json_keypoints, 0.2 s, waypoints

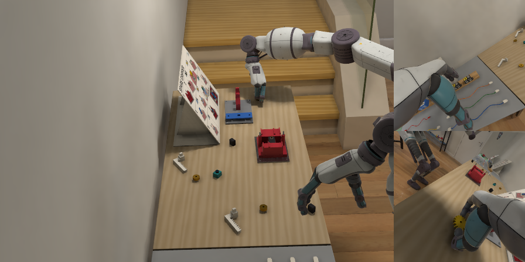R 709 -714 1, 0 0 -100, -6 100 0, 21, tips 24 29 133, 26 87 135, 8 54 88. L 614 432 350, 0 0 -100, -100 0 0, 119, tips 21 14 152, 30 -130 154, 6 -130 154. Base. Camera 872 1468 1257, 5 -84 -54, -100 -2 -7
{"right": {"points": [708.8, -713.8, 121.3, 710.3, -734.5, 1.4, 707.8, -693.5, 1.3], "thumb": [24.4, 28.8, 133.1], "index": [25.5, 86.6, 134.6], "middle": [8.2, 54.0, 87.7]}, "left": {"points": [613.8, 432.1, 469.5, 544.3, 432.0, 349.5, 683.3, 432.1, 349.5], "thumb": [21.4, 13.5, 151.9], "index": [29.9, -129.6, 153.6], "middle": [5.8, -130.1, 154.5]}, "base": [0.0, 0.0, 0.000]}

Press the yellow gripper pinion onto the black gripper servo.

{"right": {"points": [708.6, -713.1, 125.8, 709.6, -726.4, 5.9, 708.1, -700.2, 5.8], "thumb": [25.2, 35.5, 131.1], "index": [26.6, 79.6, 132.6], "middle": [8.8, 53.9, 83.8]}}
